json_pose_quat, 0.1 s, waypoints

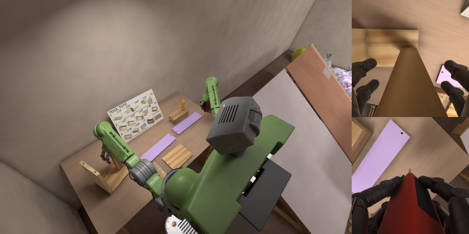R 461 -518 227, 2 -4 -100, -75 -66 1, 21, tips 19 -18 145, 18 19 146, -18 16 145, -18 -16 145. L 601 239 215, 3 -1 -100, 26 -97 2, 99, tips 18 58 147, 18 -58 146, -18 -58 147, -18 57 146. Base. Camera -35 360 1158, 47 -49 -74, -70 -71 3
{"right": {"position": [0.461, -0.518, 0.227], "rotation": [0.014, 0.911, -0.412, 0.015], "gripper": 0.021, "thumb": [0.019, -0.018, 0.145], "index": [0.018, 0.019, 0.146], "middle": [-0.018, 0.016, 0.145], "ring": [-0.018, -0.016, 0.145]}, "left": {"position": [0.601, 0.239, 0.215], "rotation": [0.008, 0.991, 0.129, 0.013], "gripper": 0.099, "thumb": [0.018, 0.058, 0.147], "index": [0.018, -0.058, 0.146], "middle": [-0.018, -0.058, 0.147], "ring": [-0.018, 0.057, 0.146]}, "base": [0.000, 0.000, 0.000]}

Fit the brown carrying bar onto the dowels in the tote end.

{"right": {"position": [0.465, -0.517, 0.228], "rotation": [0.015, 0.913, -0.408, 0.013], "gripper": 0.007, "thumb": [0.017, 0.017, 0.125], "index": [0.025, -0.030, 0.112], "middle": [-0.011, -0.032, 0.106], "ring": [-0.011, 0.032, 0.107]}, "left": {"position": [0.604, 0.239, 0.208], "rotation": [0.006, 0.991, 0.130, 0.015], "gripper": 0.098, "index": [0.018, -0.058, 0.147], "ring": [-0.018, 0.058, 0.146]}, "base": [0.000, 0.000, 0.001]}
